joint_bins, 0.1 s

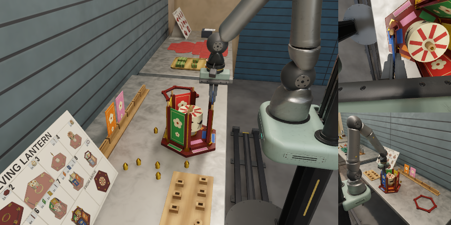R joints -6 3 -1 141 0 37 -87, 340 25 1032, 0 0 -100, 100 4 0, 2. Torso joints 595. Base. Camera 323 952 1514, 18 -84 -52, -98 -20 0

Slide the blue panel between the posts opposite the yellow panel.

128 131 128 129 128 123 129 0 128 128 128 128
